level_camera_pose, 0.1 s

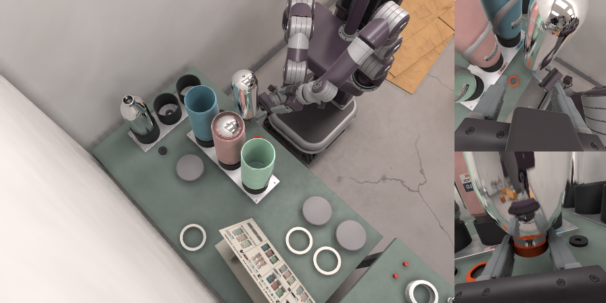R 35 1512 731, -84 -1 -55, -55 -1 84, 50. L 145 1246 657, -57 79 24, 39 0 92, 72. Base. Camera 1574, -4 94 35, 100 4 0
R509878433416499445445499584050 L536812414443579524539500592072 B500500500

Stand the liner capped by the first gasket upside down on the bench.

R508879432416497446446497584040 L535814414444579525541500591072
